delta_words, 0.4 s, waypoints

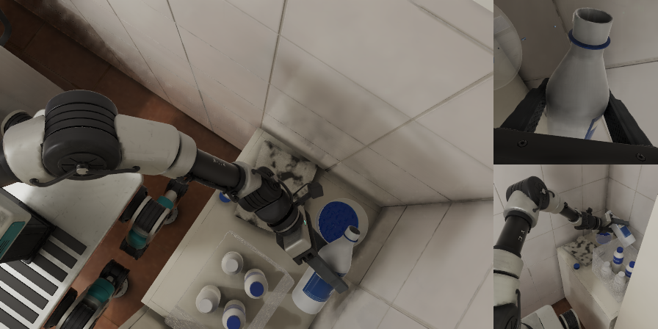R 202 939 -118, 64 44 -63, -1 -81 -58, 71. Camera 1094, 1 99 12, 100 -1 0

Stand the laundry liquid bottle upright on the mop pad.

R right 11 up 30 away 31 tipaway 16 cw 2 tipright 10 close 8
